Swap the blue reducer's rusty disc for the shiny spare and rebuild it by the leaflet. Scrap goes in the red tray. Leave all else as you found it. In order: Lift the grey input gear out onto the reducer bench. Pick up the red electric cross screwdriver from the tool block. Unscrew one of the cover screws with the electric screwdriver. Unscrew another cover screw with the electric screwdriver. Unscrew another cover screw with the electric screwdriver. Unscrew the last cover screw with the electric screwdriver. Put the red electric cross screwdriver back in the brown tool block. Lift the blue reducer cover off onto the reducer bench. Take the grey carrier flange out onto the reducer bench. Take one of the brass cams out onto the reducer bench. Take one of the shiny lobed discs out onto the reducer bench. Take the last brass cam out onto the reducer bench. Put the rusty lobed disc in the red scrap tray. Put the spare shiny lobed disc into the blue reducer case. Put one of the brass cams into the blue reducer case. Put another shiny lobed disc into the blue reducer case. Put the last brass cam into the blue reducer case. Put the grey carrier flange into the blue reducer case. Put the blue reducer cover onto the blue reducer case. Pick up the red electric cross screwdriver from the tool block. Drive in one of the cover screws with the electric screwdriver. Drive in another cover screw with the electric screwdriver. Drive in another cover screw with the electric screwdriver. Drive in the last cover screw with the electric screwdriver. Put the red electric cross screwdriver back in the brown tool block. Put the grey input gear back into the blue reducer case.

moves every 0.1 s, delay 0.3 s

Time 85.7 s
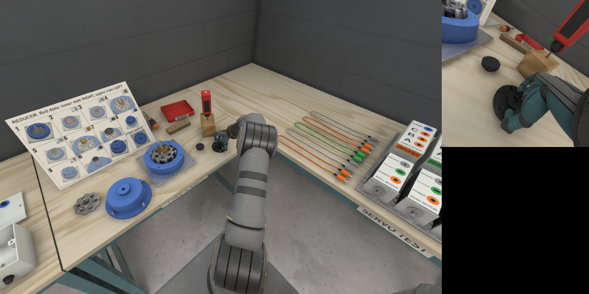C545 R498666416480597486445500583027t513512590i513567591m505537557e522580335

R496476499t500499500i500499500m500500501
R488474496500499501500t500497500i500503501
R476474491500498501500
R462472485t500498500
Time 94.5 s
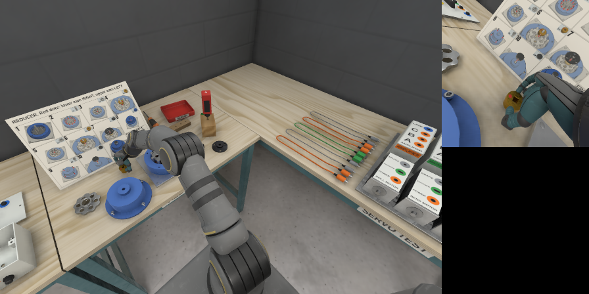C545 R397663379486597479417500555020t514516591i514561592m505538553e478583328

Rt499495500i500506500m500500501
Ri499505500m500499505
Rt500498500m500500505
Rm500500505
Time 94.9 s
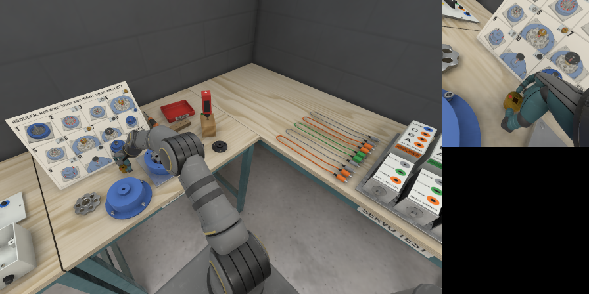C545 R397663379486597479417500555025t513513591i514564592m505538553e478583328

R501499500m500500505
R501494500
R501488500t501502500i501498500m500500503
R501480500t501504499i501497499m500500501
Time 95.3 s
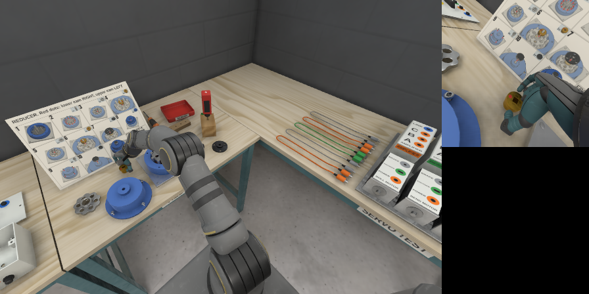C545 R397663379486597479417500555029t512510591i513568592m505537558e478583328

R504475501500501500500t500502500m500500501
R512473504500504500500t500501500i500499500
R523472507500506500500e511476489
R535469511500508500500
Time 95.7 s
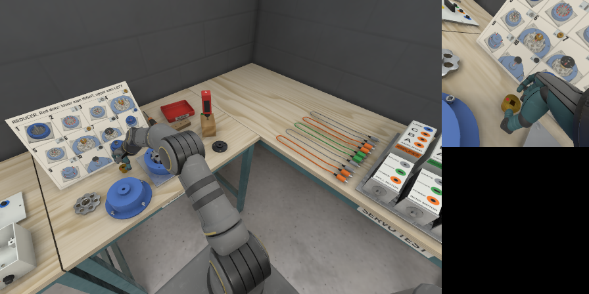C545 R397658379486597479417500555026t513513591i514566591m505537562e478581327

R543465513500509500500
R549463516500509500500
R551463516500509500500
R552464517499509499500
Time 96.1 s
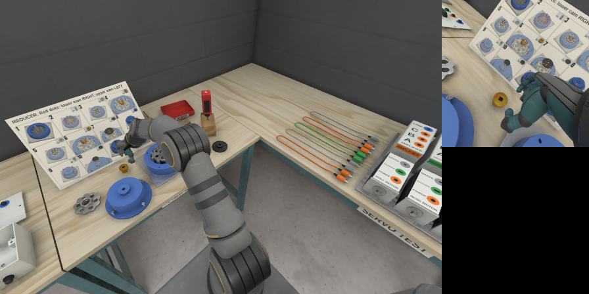C545 R405648381484597481421499561025t513513591i514566592m505537562e482574324

R551465516499509499500
R548467516499509500500
R543471513500509500500
R533477510500508500500
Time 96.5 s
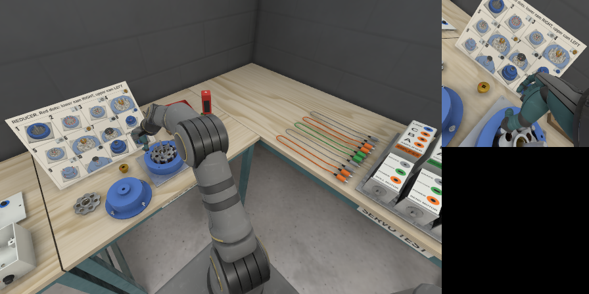C545 R423636387482597482428499570025t513513591i513566592m505537562e491564319

R523485507500506499500
R511492504
hold
R501499501500501500500
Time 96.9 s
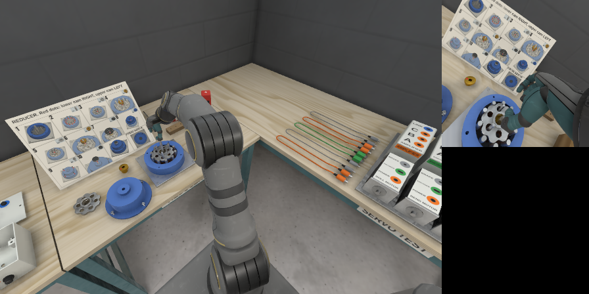C545 R437626391480597484436499577025t513513591i513566592m505537562e498558314

hold
hold
R500506500
R499513500
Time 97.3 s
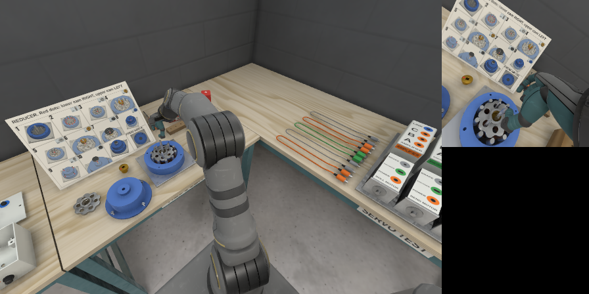C545 R438625392480597485438500578025t513513591i513566592m505537562e498558313

R499525501
R499535501
R500542501
R500544500
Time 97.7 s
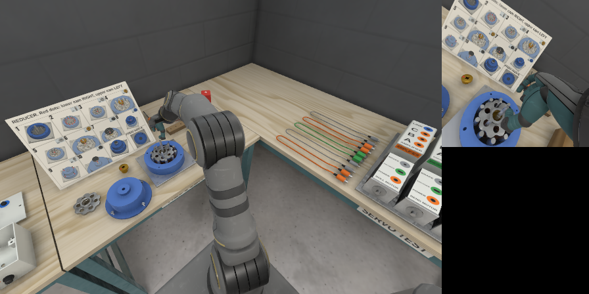C545 R438627392480597485438499578025t513513591i513566592m505537562e498558313

R500542500
R500537500
R500529499
R500520500
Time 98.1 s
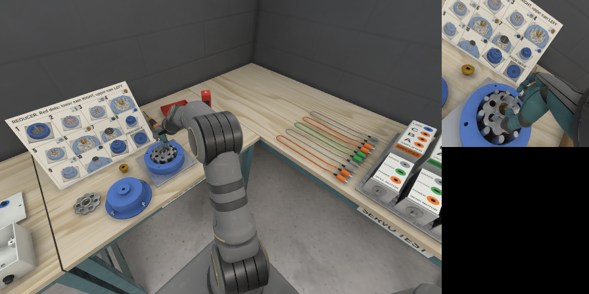C545 R438641392480597485438500578025t513513591i513566592m505537562e498561318

R500511500
R499505500
hold
Rt500502500i500497500
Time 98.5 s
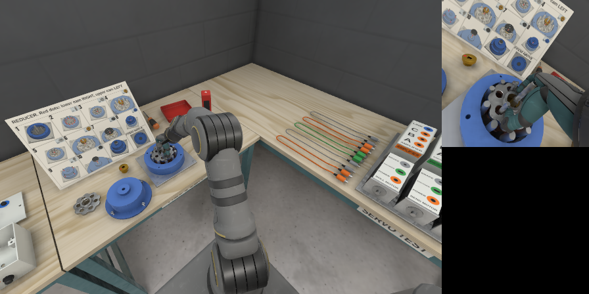C545 R438651392480597485438500578025t513513591i513566592m505537562e499565323

Rt500504500i500495500
Rt501504500
Rt501502500i500499500
Rt501502499i501496498m500500499
Rt500507498i501491497m500500497
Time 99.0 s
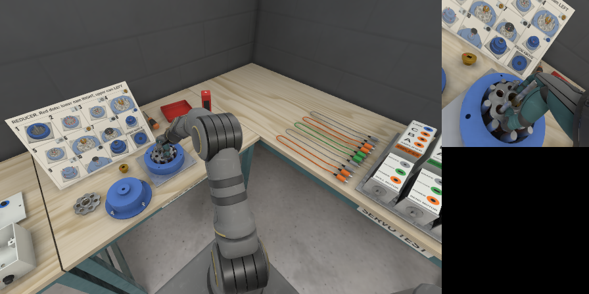C545 R438652392480597485438500578023t513515591i513564592m505537562e499565323

Rt500511497i502487495
Rm500500497
Rt501513497i502487496m500500497
hold
Rm500500497
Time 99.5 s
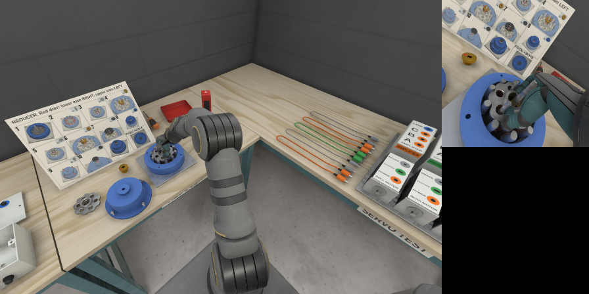C545 R438652392480597485438500578020t513516590i514561591m505537560e499565323

Ri502487495
R500500500
R500496500m500500498
R500491500
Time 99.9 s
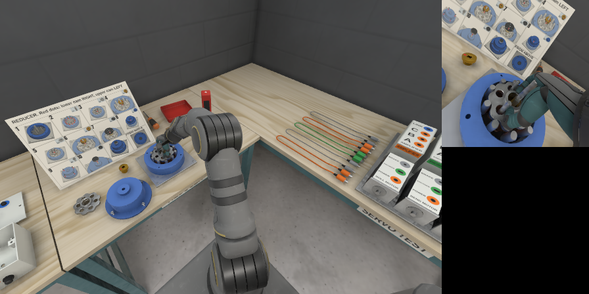C545 R438652392480597484438500578020t513516591i514561591m505537556e499565323

R500483500500500500500t501511496i502489496m500500498
R500475500t501512496i502488496m500501498
R500466500t501513496i502487495
R500459500
R500456501
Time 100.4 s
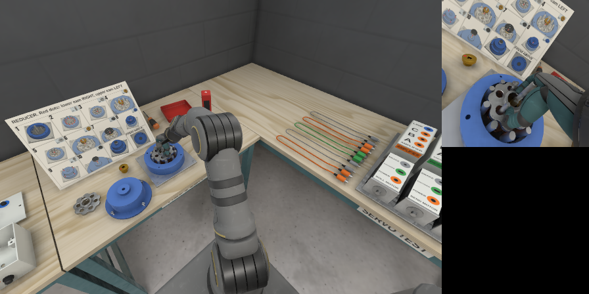C545 R438650392480597484438500578020t513516591i514561591m505537554e499564322

R501458502
R506465510500503500500
R512473520500506500500
R519484534500512500500
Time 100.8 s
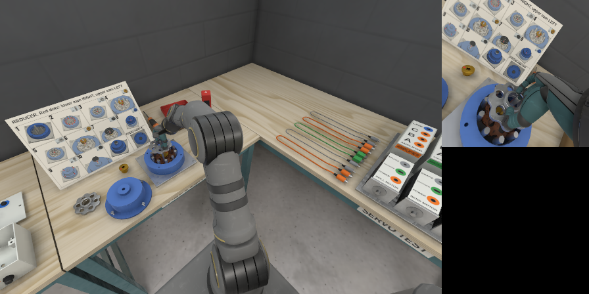C545 R438638392480597484438500578021t513516591i514561592m505538553e498560317

R525494545500516500500
R528509551500520500500
R529523552500521500500
R526537548500520500500
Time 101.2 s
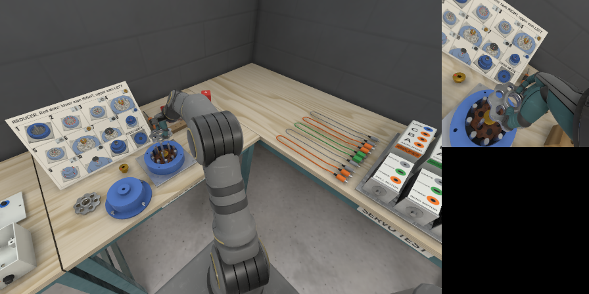C545 R441628398479597486443500582021t513516591i514561592m505538553e498560316

R524545543501517500500
R521553537501514500500
R519557533501512500500
R514558526501510500500
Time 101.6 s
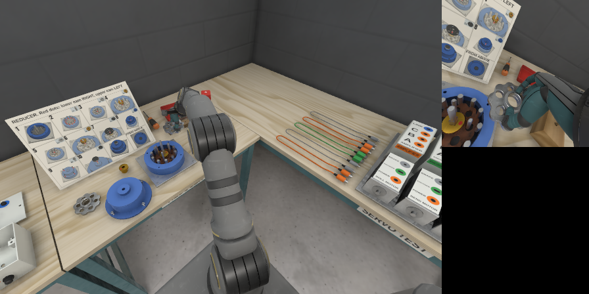C545 R451634415476597490464501593021t513516591i514561592m505538553e496567325

R511554520501507500500
R507542512501504500500
R504529506
R501515501
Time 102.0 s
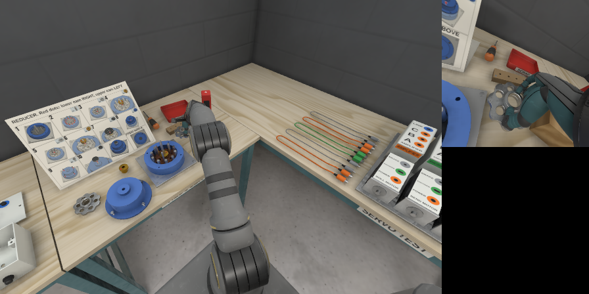C545 R457653427475597494478501598021t513516591i514561592m505538553e494580334

hold
hold
hold
R500502500t501510497i501490497
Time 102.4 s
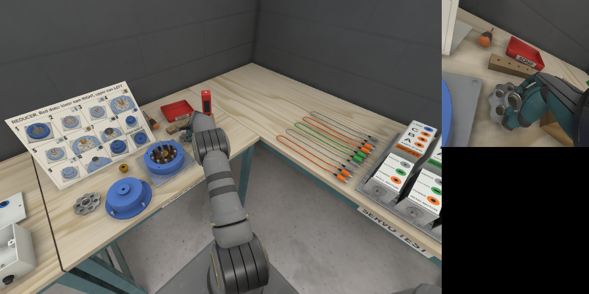C545 R459665431475597495481500598021t513516591i514561592m505538553e495588338

Rt500503499i500496499
Rt500499500i500501500
R500501500
Rt500498500i500502500
Rt500497500i500502500
Rt499497500i500503500
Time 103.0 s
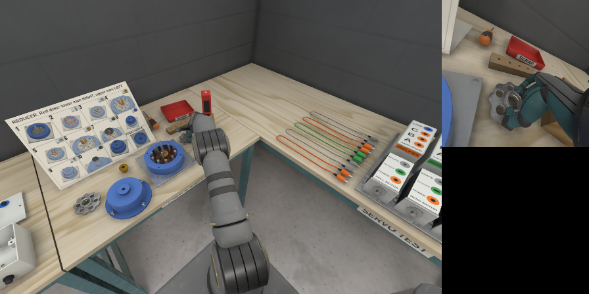C545 R459665431475597496481500598022t513516591i514562592m505538553e494588338

Rt499497500
R500499500i500501500
R500494500t499498500
R500488499t497496500i499502500m500499501
R499477497t500498500m500499504
R497468493500498500500t501500500m500500505
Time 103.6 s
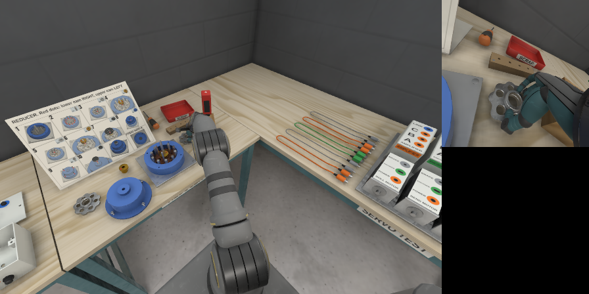C545 R459665431475597495481500598028t512512591i514566592m505538553e495588338

R492459486500495500500t502501500m500500505
R488455478500492500500m500500505
R483454470500490500500m500499504
R481454465499487500500m500499503
